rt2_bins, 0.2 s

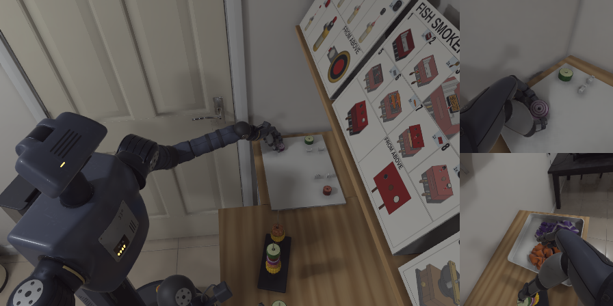R 540 -147 1177, 57 51 -64, 44 -85 -28, 96, tips 15 -12 123, 21 106 124, 4 106 125, -13 107 122, -28 104 102. L 407 706 875, 58 -5 -81, -10 -100 0, 20, tips 16 -22 124, 15 -71 125, 7 -43 70, -10 -40 62, -21 -40 56. Base. Camera 594 -372 1967, -25 65 -72, 96 28 -8

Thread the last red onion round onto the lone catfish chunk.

0 128 128 128 128 128 128 0 128 128 128 128 128 128 128 128 128 128 128 128 128 128 128 129 125 143 128 128 128 241 128 128 128 128 128 128 128 128 127 128 128 127 127 128 127 128 128 128
